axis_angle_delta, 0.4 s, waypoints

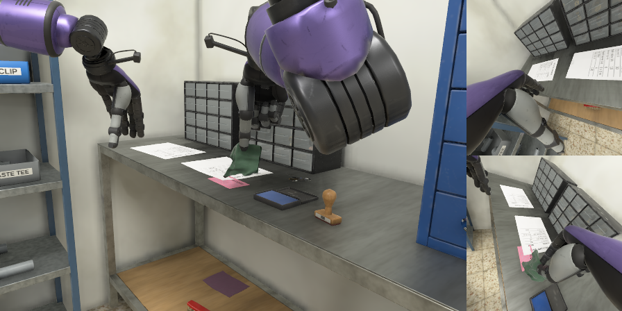R 658 -423 1021, -7 12 -99, 100 -3 -8, 0, tips 27 70 215, 29 96 217, 12 79 110, -17 75 98, -39 73 89. L 764 -24 1010, 0 0 -100, -100 0 0, 168, tips 26 19 216, 37 -182 218, 7 -183 219, -22 -184 213, -49 -181 180. Camera -349 -502 1207, 97 11 -22, 11 -99 1

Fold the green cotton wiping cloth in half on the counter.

right position: -4.1 4.2 -0.1; rotation: -0.05 0.03 -1.00 16.8; thumb: 0.1 1.4 -0.5; index: 0.2 -1.3 -0.5; middle: 0.0 0.0 0.0; ring: 0.0 0.0 0.0; little: 0.1 0.0 0.1
left position: 0.0 0.0 0.0; rotation: -0.31 -0.95 0.06 0.1
